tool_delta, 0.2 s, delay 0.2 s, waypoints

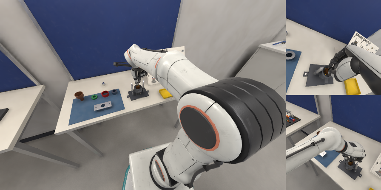R -41 455 588, 1 100 -1, 10 1 99, 9, tips 22 51 177, 34 80 178, 9 82 177, -14 58 83, -30 58 75. Camera 592, 0 72 70, 100 0 0

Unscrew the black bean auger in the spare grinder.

R500499499499501465491t502528490i497487495m499488495r499502496l500501497
